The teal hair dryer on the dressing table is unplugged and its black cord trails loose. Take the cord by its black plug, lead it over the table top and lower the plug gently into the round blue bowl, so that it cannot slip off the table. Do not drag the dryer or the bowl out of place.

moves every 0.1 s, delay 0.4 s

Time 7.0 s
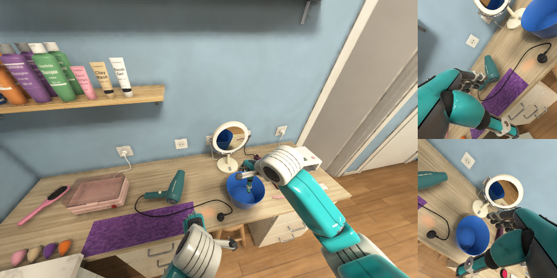C537 R524584317486599496494503600063t510492581i514569582m503570583r492570580l481569568e558577269 L494607286500600500521500402063t510508581i514431582m503430583r492430580l481431568e464592230 E488537

R494493505
R497497500
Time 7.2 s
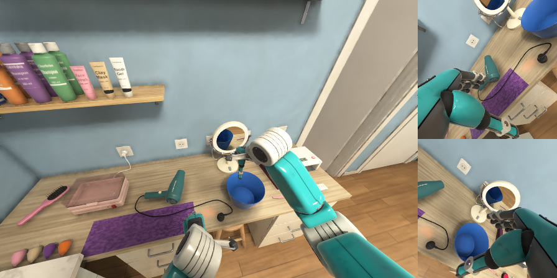C537 R519578324482598497497503600063t510492581i514569582m503570583r492570580l481569568e552573275 L494607286500600500521500402063t510508581i514431582m503430583r492430580l481431568e464592230 E488537

hold
hold
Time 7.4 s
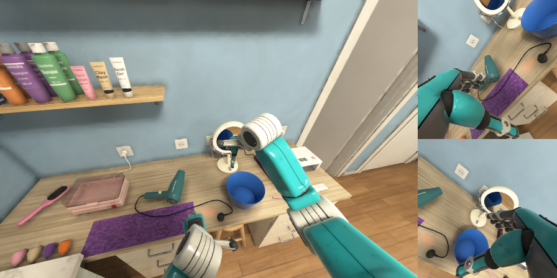C537 R515574328480598497499503600063t510492581i514569582m503570583r492570580l481569568e549571278 L494607286500600500521500402063t510508581i514431582m503430583r492430580l481431568e465592230 E488537

hold
hold
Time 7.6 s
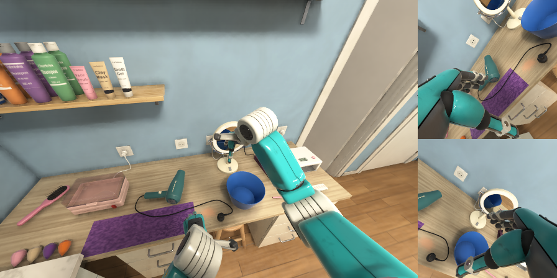C537 R515573329480598497499503600063t510492581i514569582m503570583r492570580l481569568e549570279 L494607286500600500521500402063t510508581i514431582m503430583r492430580l481431568e465592230 E488537

R499499498
R499499497
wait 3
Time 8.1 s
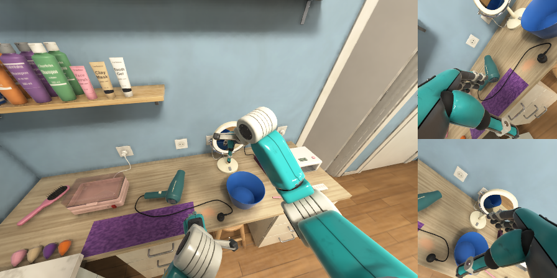C537 R514573329480598497499503600063t510492581i514569582m503570583r492570580l481569568e548570279 L494607286500600500521500402063t510508581i514431582m503430583r492430580l481431568e465592230 E488537

R499500498 L499500499
R500503498e498504500 L499503499e500503502
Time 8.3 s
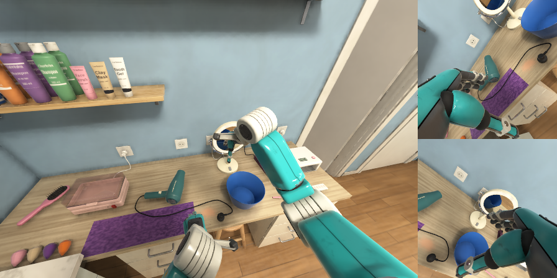C537 R514573329480598497499503600063t510492581i514569582m503570583r492570580l481569568e549570279 L494607286500600500521500402063t510508581i514431582m503430583r492430580l481431568e465592230 E488537

R500507498e498509500 L499507499e500507502
R500511498e498512500 L499510498e500512502
R500514498e499515501 L499514498e500515502
R500517498e499518501 L499518499e500518502
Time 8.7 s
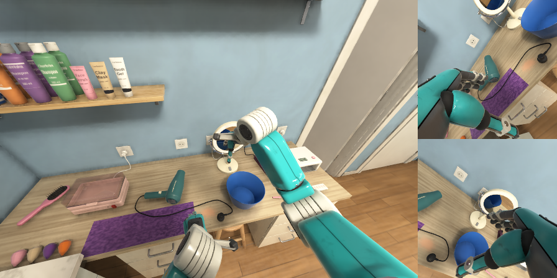C537 R514573329480598497499503600063t510492581i514569582m503570583r492570580l481569568e548571279 L494608286500600500521500402063t510508581i514431582m503430583r492430580l481431568e464592230 E488537

R499521498e499521501 L499521499e500520501
R499524498e499523500 L500524499e500521500
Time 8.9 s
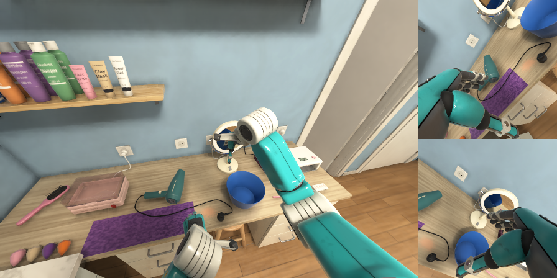C537 R515573328480598497499503600063t510492581i514569582m503570583r492570580l481569568e548572278 L494608286500600500521500402063t510508581i514431582m503430583r492430580l481431568e464593230 E488537

R499525498e499524499 L500525498e500521500
R499524499e499523500 L499524498e499521500
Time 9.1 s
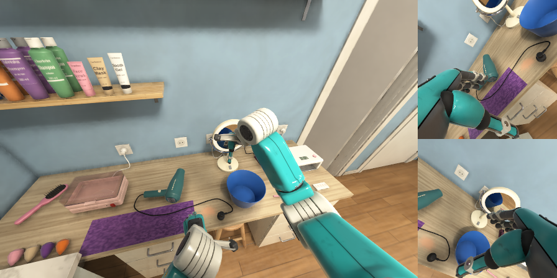C537 R515573328480598497499503600063t510492581i514569582m503570583r492570580l481569568e548572278 L494608286500600500521500402063t510508581i514431582m503430583r492430580l481431568e464593230 E488537

R499521499e498521501 L499521498e500521501
R499519498e498521502 L499520499e500521502
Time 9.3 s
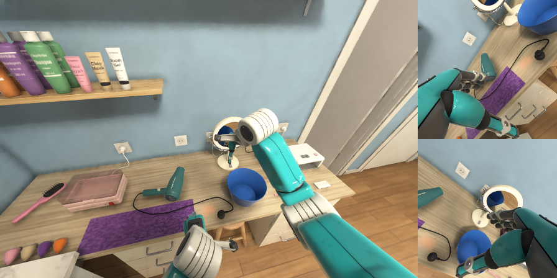C537 R515574328480598497499503600063t510492581i514569582m503570583r492570580l481569568e548573278 L494608286500600500521500402063t510508581i514431582m503430583r492430580l481431568e464593230 E488537

R499519498e499521502 L499520499e500521502
R499521498e499521501 L499521499e500521502
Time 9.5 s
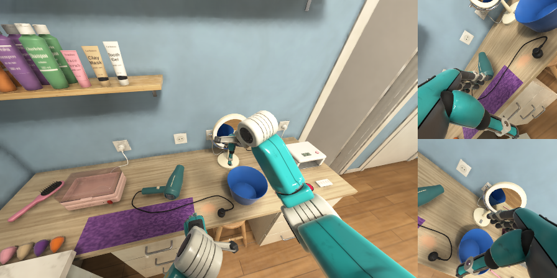C537 R515575328480598497499503600063t510492581i514569582m503570583r492570580l481569568e548573277 L494609285500600500521500402063t510508581i514431582m503430583r492430580l481431568e464593229 E488537

R499520498e499521502 L499520498e500521502
R499520498e499521502 L500520498e500522502
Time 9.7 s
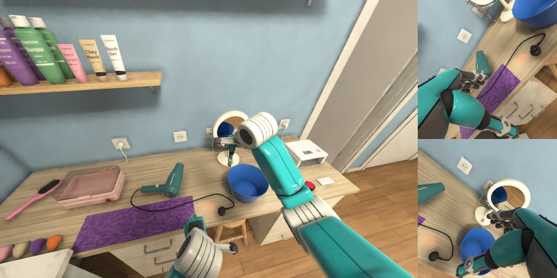C537 R515575328480598497499503600063t510492581i514569582m503570583r492570580l481569568e548574277 L494609285500600500521500402063t510508581i514431582m503430583r492430580l481431568e464593229 E488537

R499521499e499522501 L500521499e500522502
R500521499e498522501 L499521499e500521502
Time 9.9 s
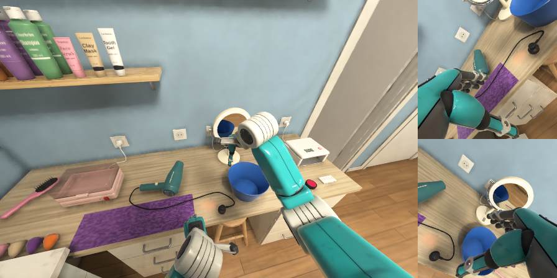C537 R515575327480598497499503600063t510492581i514569582m503570583r492570580l481569568e548574277 L494609285500600500521500402063t510508581i514431582m503430583r492430580l481431568e464593229 E488537

R500520498e498521502 L499520499e500521501
R499521498e499521501 L499521498e500521501
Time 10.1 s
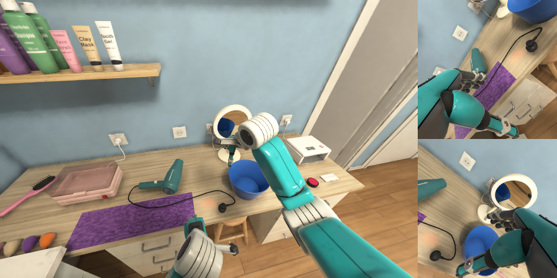C537 R515575327480598497499503600063t510492581i514569582m503570583r492570580l481569568e548574277 L494609284500600500521500402063t510508581i514431582m503430583r492430580l481431568e464594228 E488537

R499521499e499521502 L500521498e500521501
R499520499e499521502 L499520499e500521502
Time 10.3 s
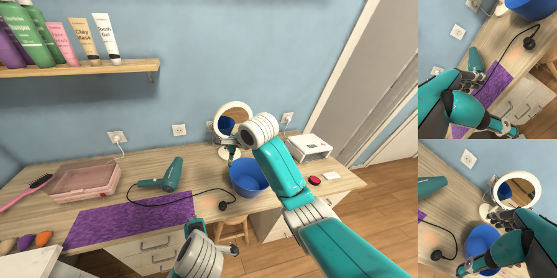C537 R515575327480598497499503600063t510492581i514569582m503570583r492570580l481569568e548574276 L494609284500600500521500402063t510508581i514431582m503430583r492430580l481431568e464593228 E488537

R499519498e499521502 L499519499e501521502
R499520498e499521502 L499521499e500521501
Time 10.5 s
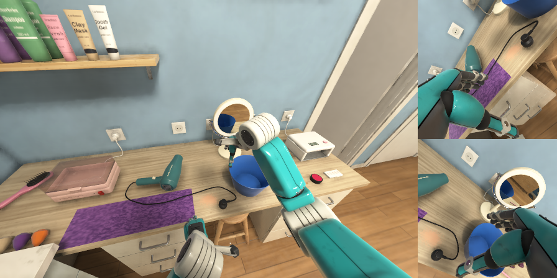C537 R515575326480598497499503600063t510492581i514569582m503570583r492570580l481569568e548574276 L494609284500600500521500402063t510508581i514431582m503430583r492430580l481431568e465594228 E488537

R499520499e499521502 L500521499e500521502
R500520499e499521502 L499520499e500521502
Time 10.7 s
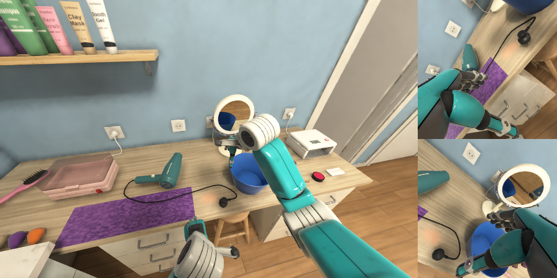C537 R515575326480598497499503600063t510492581i514569582m503570583r492570580l481569568e548574276 L494609283500600500521500402063t510508581i514431582m503430583r492430580l481431568e465594227 E488537

R500521498e499522502 L499521499e500521502
R499520498e498522502 L499520498e500522502
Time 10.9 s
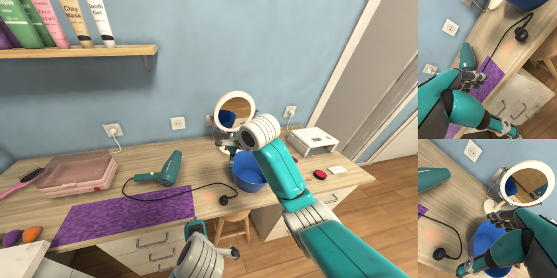C537 R515575325480598497499503600063t510492581i514569582m503570583r492570580l481569568e548575276 L494609283500600500521500402063t510508581i514431582m503430583r492430580l481431568e465594227 E488537

R499520499e498521503 L500520498e500522502
R499520499e499521502 L500521499e500522502
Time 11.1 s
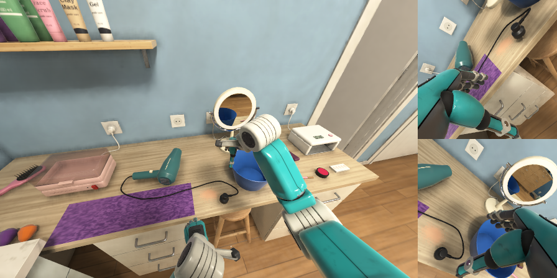C537 R515575325480598497499503600063t510492581i514569582m503570583r492570580l481569568e548575276 L495609282500600500521500402063t510508581i514431582m503430583r492430580l481431568e465594227 E488537

R499521498e499522502 L499521499e500521502
R499522498e499522501 L499521499e500521501
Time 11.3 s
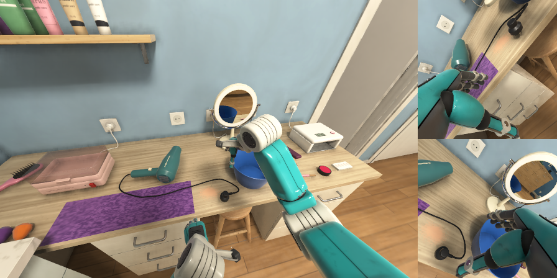C537 R516575324480598497499503600063t510492581i514569582m503570583r492570580l481569568e548575275 L495609282500600500521500402063t510508581i514431582m503430583r492430580l481431568e465594226 E488537

R500521498e499521502 L499521499e500521502
R500520499e499521502 L500521499e500521502
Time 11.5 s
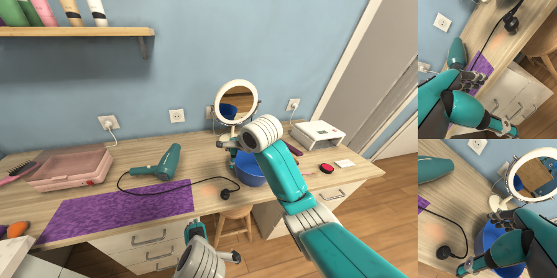C537 R516575324480598497499503600063t510492581i514569582m503570583r492570580l481569568e548575275 L495609281500600500521500402063t510508581i514431582m503430583r492430580l481431568e465594226 E488537

R499519499e498521503 L500520499e500521502
R499520499e498521503 L499520499e500521502
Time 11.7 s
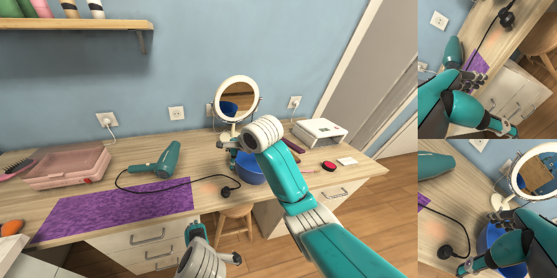C537 R516575323480598497499503600063t510492581i514569582m503570583r492570580l481569568e549575274 L495609281500600500521500402063t510508581i514431582m503430583r492430580l481431568e465594225 E488537

R499520498e499522502 L499520499e500522502
R500520498e499522502 L499520499e500522502
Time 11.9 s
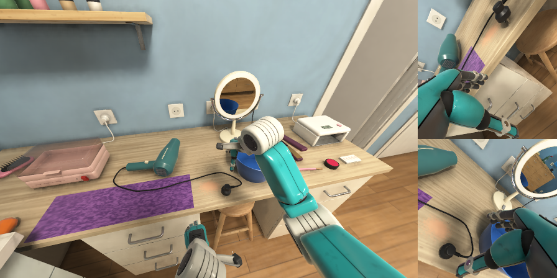C537 R516575322480598497499503600063t510492581i514569582m503570583r492570580l481569568e549576274 L495609280500600500521500402063t510508581i514431582m503430583r492430580l481431568e465594225 E488537

R500518498e498521503 L500518499e501522502
R499515499e498519505 L500515499e502521503
